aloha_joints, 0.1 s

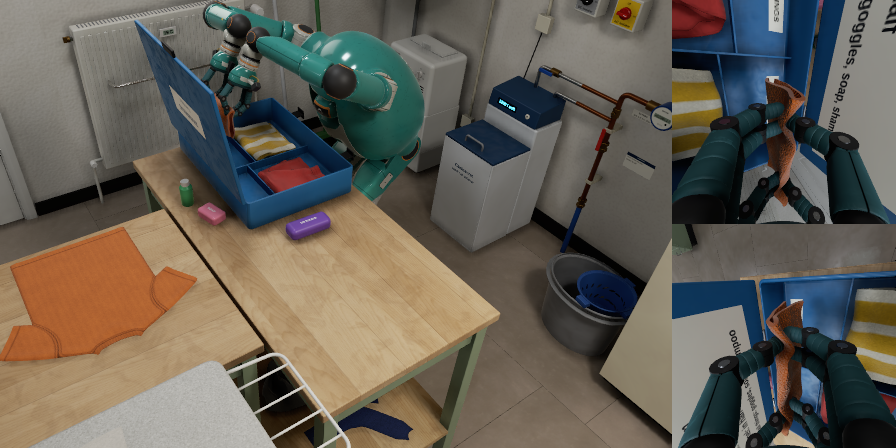R joints 139 52 -69 101 85 -98 -101, 557 -37 998, 48 0 -88, -88 1 -48, 0, tips 0 -8 142, 12 7 144, -12 7 144. L joints 149 61 -84 106 -87 87 77, 555 79 999, 47 0 -88, 88 0 47, 0, tips 0 7 142, 12 -7 143, -12 -7 144. Torso joints 303. Base. Camera 1239 1571 1925, -46 -61 -64, -82 57 4
[2.605, 1.068, -1.470, 1.847, -1.520, 1.521, 1.340, 0.00, 0.000, 0.007, 0.142, 0.012, -0.007, 0.143, -0.012, -0.007, 0.144, 2.424, 0.908, -1.204, 1.766, 1.489, -1.703, -1.755, 0.00, 0.000, -0.008, 0.142, 0.012, 0.007, 0.144, -0.012, 0.007, 0.144, 0.303, 0.000, 0.000, 0.000]

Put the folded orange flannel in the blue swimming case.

[2.565, 1.075, -1.496, 1.907, -1.643, 1.458, 1.400, 0.00, 0.000, -0.016, 0.127, 0.012, 0.011, 0.135, -0.012, 0.012, 0.134, 2.383, 0.916, -1.233, 1.833, 1.380, -1.651, -1.708, 0.00, 0.000, 0.016, 0.127, 0.012, -0.011, 0.134, -0.012, -0.012, 0.134, 0.303, 0.000, 0.000, 0.000]
